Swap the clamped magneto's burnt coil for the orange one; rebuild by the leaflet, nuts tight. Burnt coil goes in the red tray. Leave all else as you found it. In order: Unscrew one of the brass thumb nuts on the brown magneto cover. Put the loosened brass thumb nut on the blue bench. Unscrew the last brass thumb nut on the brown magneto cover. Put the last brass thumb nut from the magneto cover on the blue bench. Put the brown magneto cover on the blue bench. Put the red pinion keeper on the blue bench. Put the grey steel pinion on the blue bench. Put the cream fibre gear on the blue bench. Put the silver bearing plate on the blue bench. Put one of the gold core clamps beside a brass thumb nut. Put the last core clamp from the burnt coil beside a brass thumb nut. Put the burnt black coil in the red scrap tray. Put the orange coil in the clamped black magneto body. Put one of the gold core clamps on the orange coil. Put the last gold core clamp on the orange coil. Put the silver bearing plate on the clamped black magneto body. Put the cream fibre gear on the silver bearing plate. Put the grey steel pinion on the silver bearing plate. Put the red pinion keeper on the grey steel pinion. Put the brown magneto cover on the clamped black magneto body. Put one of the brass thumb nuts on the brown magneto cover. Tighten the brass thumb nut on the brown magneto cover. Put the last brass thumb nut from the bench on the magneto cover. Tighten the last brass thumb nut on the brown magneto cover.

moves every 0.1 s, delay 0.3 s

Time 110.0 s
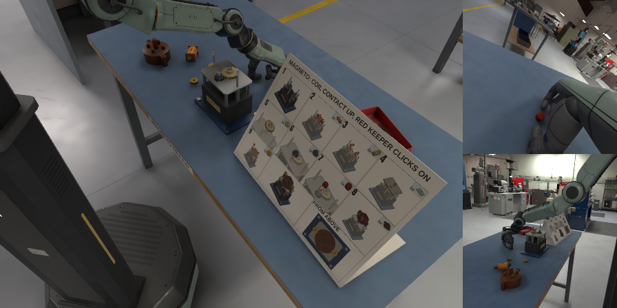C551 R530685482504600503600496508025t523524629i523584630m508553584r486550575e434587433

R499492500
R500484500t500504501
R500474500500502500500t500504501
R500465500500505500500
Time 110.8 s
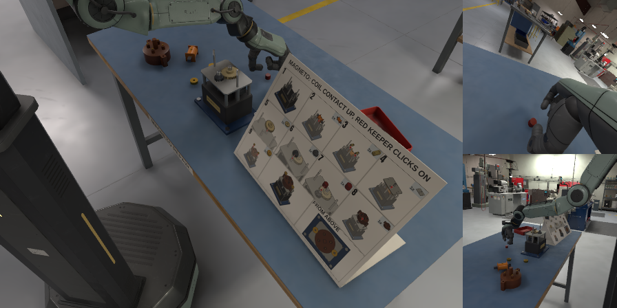C551 R530674481504600503600496504022t522527629i523584630m508553589r486548580e428591430

R490455490499510501500
R486460485499511501500
R483469482499513501500
R481478480499516502500
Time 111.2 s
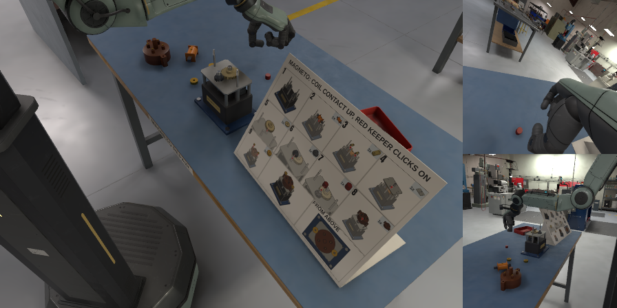C551 R529655481504600503600496493021t522528629i523584630m508553589r486548580e424592429

R478485478499518502500
R476489475499518502500
R472494471499518502500
R470497469499518502500
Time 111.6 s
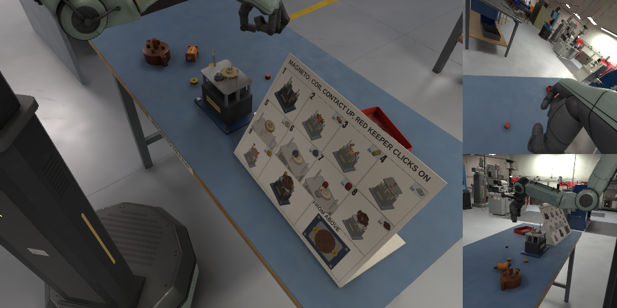C551 R522639474504600502597497474021t522528629i523584630m508553589r486548580e419595427

R469499467499518502500
R468500467499518502500
R468502467499518502500
R469504468499518501500
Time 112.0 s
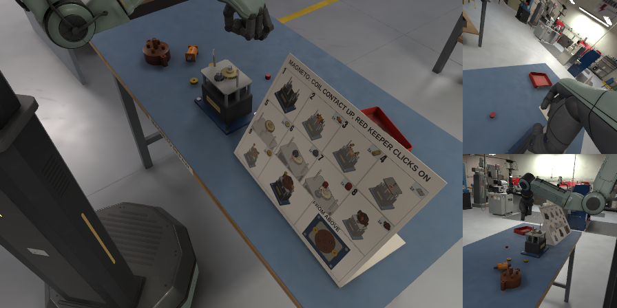C551 R509634460502600502584499446021t522528629i523584630m508553589r486548580e412597422

R477515475499515501500
R486528485499512502500
R494536493499508502500
R498537498
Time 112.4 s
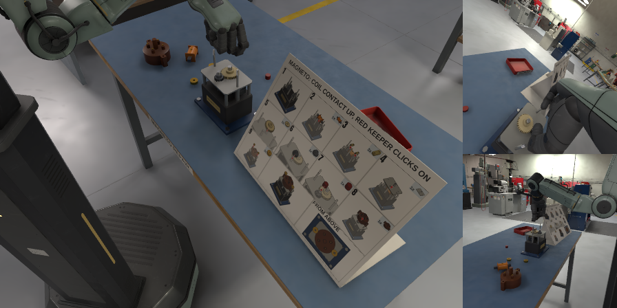C551 R495635446502600501566500425021t522528629i523584630m508553589r486548580e403600416

R500528500
R500516500
R499507500
hold
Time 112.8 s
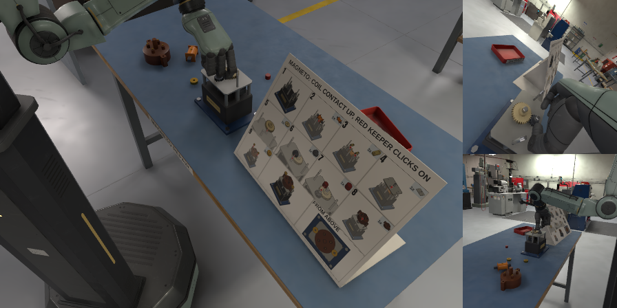C551 R491647442500600501557501418021t522528629i523584630m508553589r486548580e400600414

R500500500
R501501500
hold
hold
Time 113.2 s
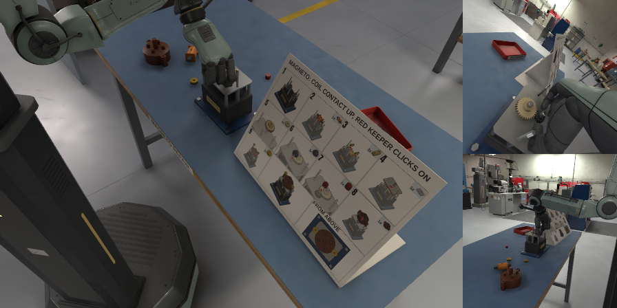C551 R490654442500600500557500418021t522528629i523584630m508553589r486548580e400600413

Ri500500501
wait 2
Rt500503500i500498500
Rt500505500i500495500
hold
Ri500496500
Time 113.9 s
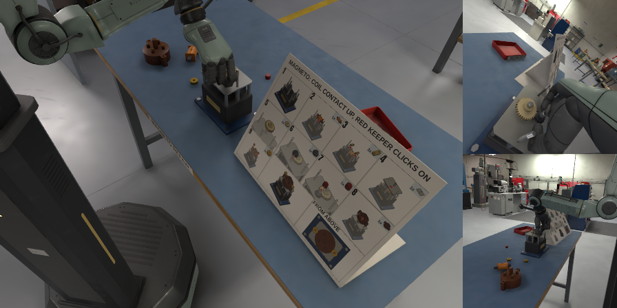C551 R491654442500600500557500418020t522528629i523583630m508553589r486548580e400600414

Rt500502500i500496501
Ri500496501
Rt500497500i500496501
Rt500500499i500499499
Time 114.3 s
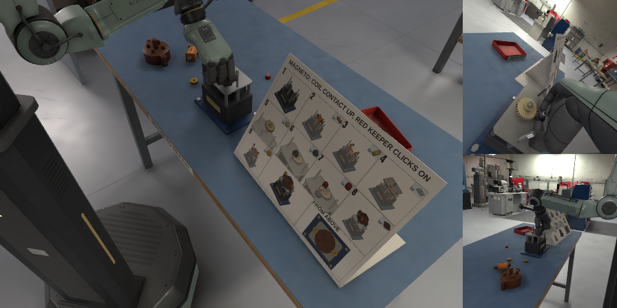C551 R491654442500600500557500418013t522533629i523578630m508553589r486548580e400600414

Rt501503499i501498499m500500498r500500498
Rt501506498i501496497m500500496r500500496
Ri501496498
Rt500505499i500494499m500500496r500500497
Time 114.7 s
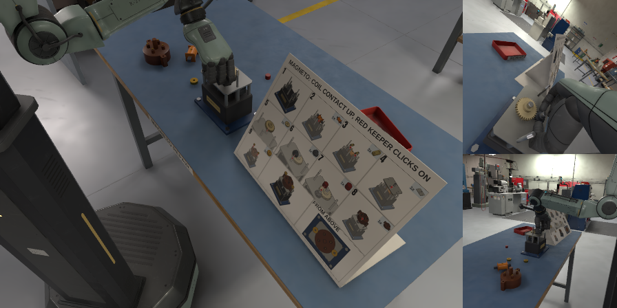C551 R491654441500600500557500418013t522532629i524575631m508553589r486548580e400600414

R500500500m500500496r500500497
Ri501494498m500500496r500500497
Rm500500496r500501497
Rm500500496r500501497
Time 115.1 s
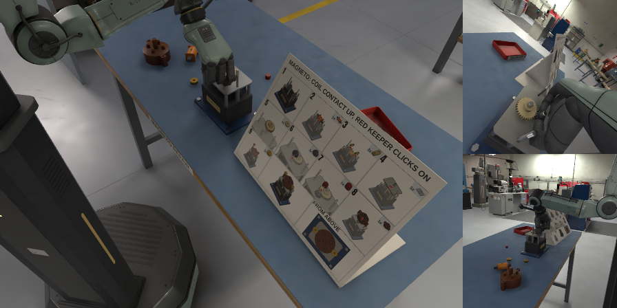C551 R491654442500600500557500418009t522535628i524575630m508553585r486549575e400600414

hold
R500499500i501495498m500501497r500501497
R500496500
R500493500
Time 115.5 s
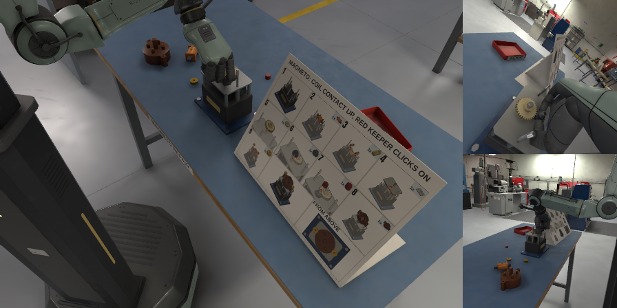C551 R491654442500600500557500418009t522535629i524575630m508553579r486550571e400600414

R500490500t501506498i501493498m500501499r500502498
R500488500
R500488500
R500488501
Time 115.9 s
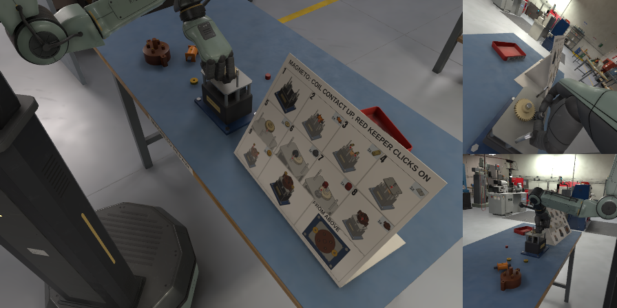C551 R491651442500600500557500418009t522535629i524574630m508554576r486551568e400600414

R500489501
R500491500
hold
hold
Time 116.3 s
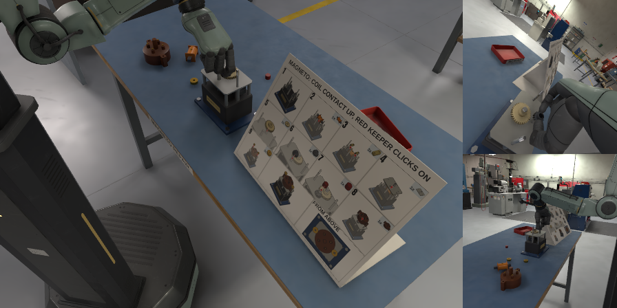C551 R491647442500600500557500418010t522535629i524574631m508555576r486552567e401600414

hold
hold
R492495508500495500500
R484491517500490500500
R476494525500488499500
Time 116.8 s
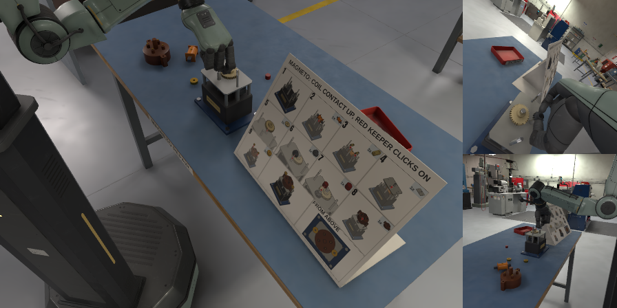C551 R491644442500600500557500418010t522535629i524574631m508555576r486552567e401600414

R469499532500488499500
R466503534500487500500
R467505534500486501500
R468509534501485501500
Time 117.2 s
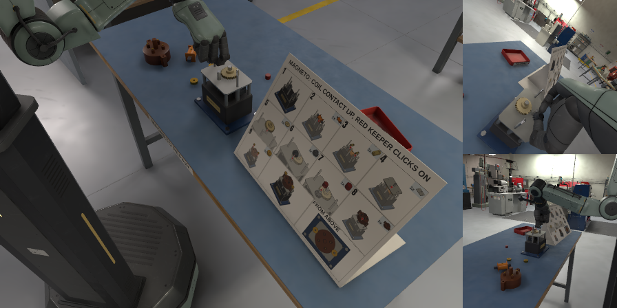C551 R484642448501600500567500425010t522535629i524574631m508555576r486552567e397600412

R469512534501484501500
R470516531501483501500
R472520528501483500500
R476523525501483500500
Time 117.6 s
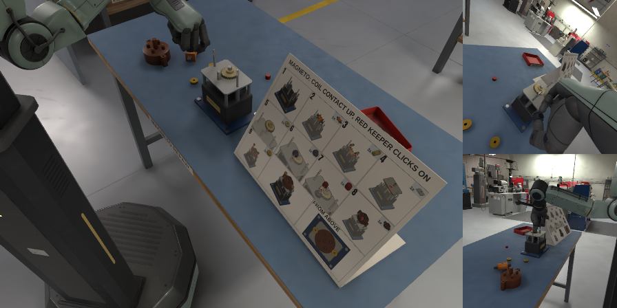C551 R471643462501600499579499439010t522535629i524574631m508555576r486552567e393601409

R479526521501483501500
R483530518501483501500
R486533515501483501500
R489537511502483500500
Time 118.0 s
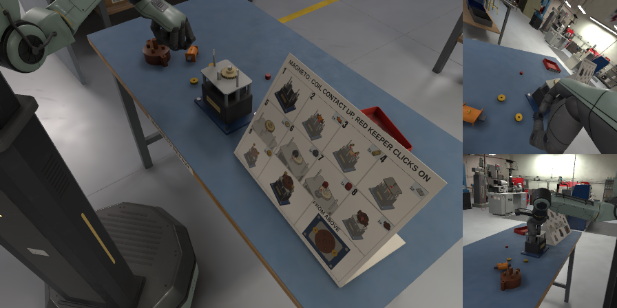C551 R457652477502600500593498464010t522535629i524574631m508555576r486552567e390601406

R491540508502483500500
R494539505501485500500
R498536502501488500500
R500527500501493500500
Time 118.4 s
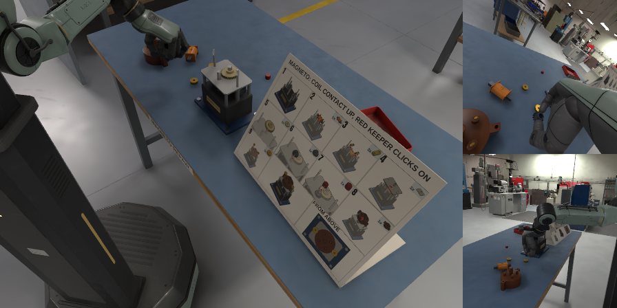C551 R452665483501600500599499487010t522535629i524574631m508555576r486552567e389601402

R500516500
R500507500
hold
hold
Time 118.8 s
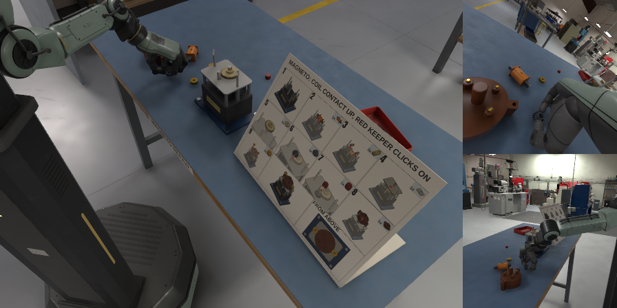C551 R449682485501600500600499508010t522535629i524574631m508555576r486552567e389601401

Rt500503499i501497499
Rt500500499i500499500
R500500500t500499500i500501500
hold
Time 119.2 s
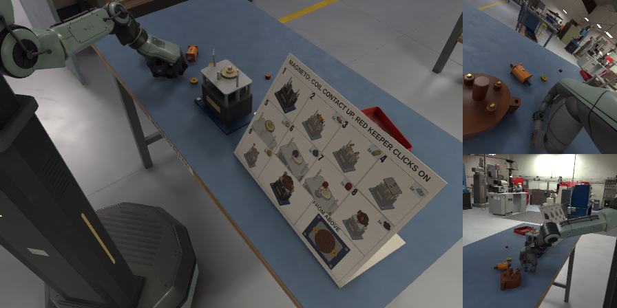C551 R449684485501600501600499508010t522535629i524574631m508555576r486552567e389601402

Rt500498500i500502500
Rt500498500i500502500
Rt500495500i499506500m500500501r500499501
Ri499507500m500499506r500498506
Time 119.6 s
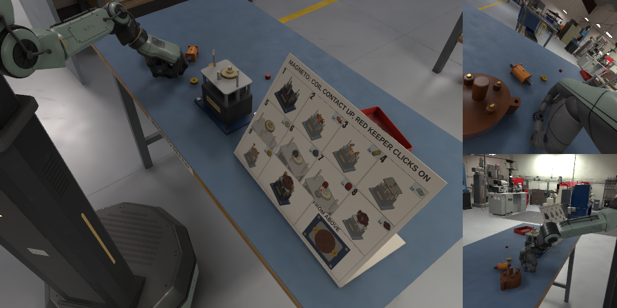C551 R449684485501600501600499508011t522534629i524575631m508555576r486552567e389601402

Rt500498500m500498509
Rm500498509r500499506
Rt500501500m500500506r500499506
R500499500i500500499m500500504r500499506
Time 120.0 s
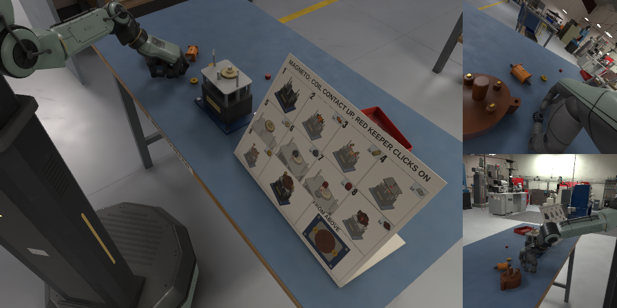C551 R449684485501600501600499508018t522530629i523580631m508554578r486551569e389601402

R500495500m500500503r500499504
R500488500
R501479500500496500500
R502472499500490500500r500500501
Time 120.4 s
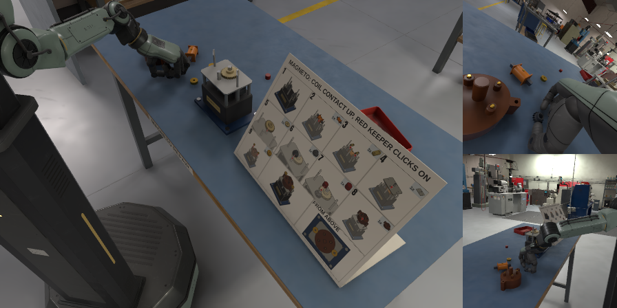C551 R449684485501600501600499508018t522530629i523582630m508553588r486549578e389601402

R503468497500486500500
R505466496500484500500
R508467494500483500500
R510470492500483500500
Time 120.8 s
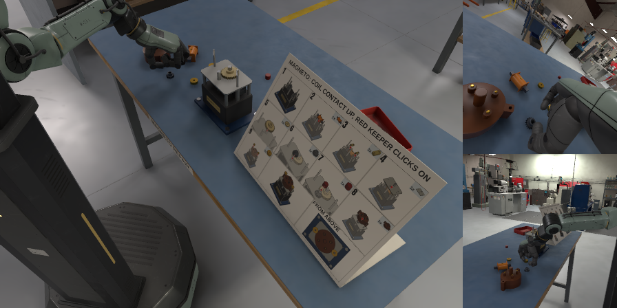C551 R450673485501600501598499518018t522530629i523582630m508552589r486549580e387600398

R513472491500483500500
R515475489500483500500
R517477487500484500500
R519480486499484500500
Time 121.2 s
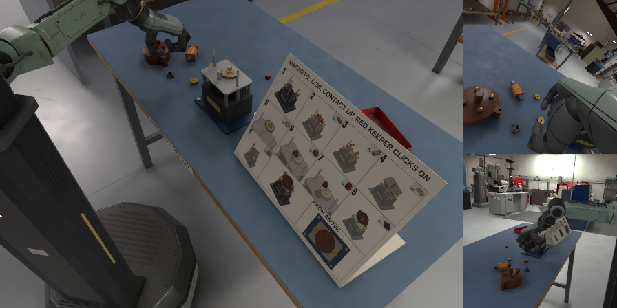C551 R454659482500600501590499543018t522530629i523582630m508552589r486549580e382599392

R521482485499484499500
R524484483500484499500
R527486480499484500500
R530487478499483500500
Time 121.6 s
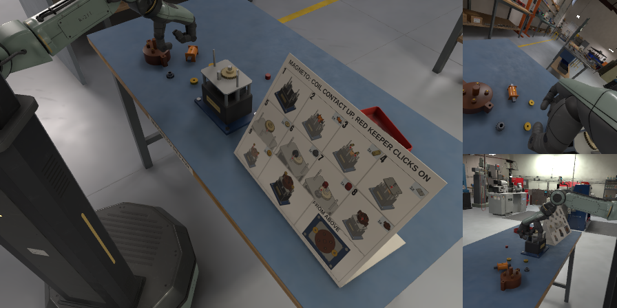C551 R460650477500600501579499562018t522530629i523582630m508552589r486549580e378599394

R533489476499483500500
R535492474499483500500
R537495472499483500500
R539497471499484500500
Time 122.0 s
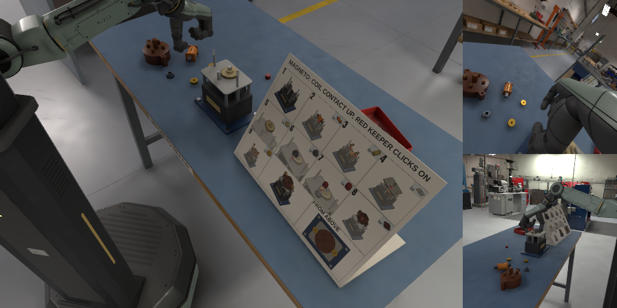C551 R474643467500600501557499582018t522530629i523582630m508552589r486549580e382600402

R539499472499485500500
R533504476499485500500
R525509481499486500500
R513518490499491500500
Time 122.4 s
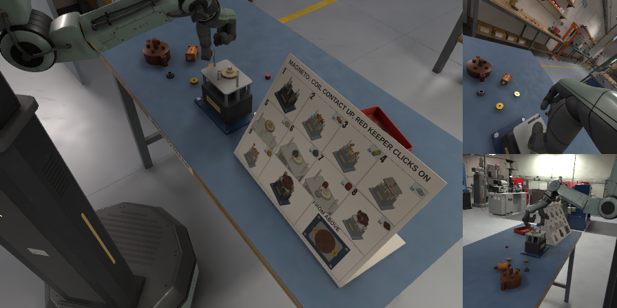C551 R491641454500600501535499594018t522530629i523582630m508552589r486549580e399600408

R504524498
R499521500
R499513500
R499506500
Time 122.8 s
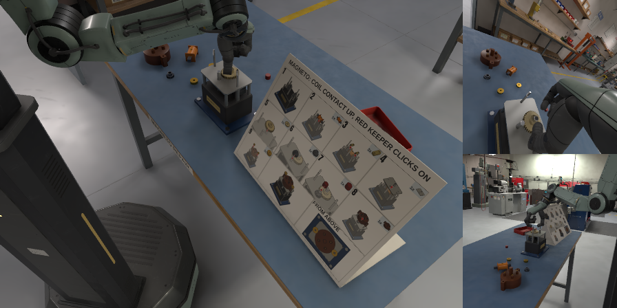C551 R500647447500600501518499598018t522530629i523582630m508552589r486549580e414598409

hold
R500500500
hold
hold
